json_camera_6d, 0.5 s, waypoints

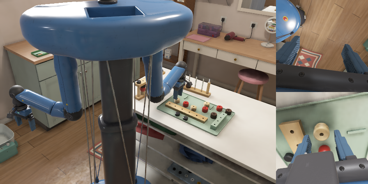R 278 26 1719, -2 85 52, 62 -40 68, 54. L -638 192 1407, -2 85 52, -90 -23 36, 94. Base. Camera 1768, 2 -85 -52
{"right": {"position": [0.278, 0.026, 1.719], "rotation": [-0.785, -0.335, 0.522, 0.620, -0.400, 0.675], "gripper": 0.054}, "left": {"position": [-0.638, 0.192, 1.407], "rotation": [-0.426, 0.465, -0.776, -0.905, -0.234, 0.356], "gripper": 0.094}, "base": [0.000, 0.000, 0.000]}

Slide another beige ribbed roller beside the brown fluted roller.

{"right": {"position": [0.275, 0.053, 1.737], "rotation": [-0.785, -0.334, 0.522, 0.620, -0.400, 0.676], "gripper": 0.054}, "left": {"position": [-0.639, 0.192, 1.407], "rotation": [-0.426, 0.465, -0.776, -0.905, -0.234, 0.356], "gripper": 0.094}, "base": [0.000, 0.000, 0.000]}
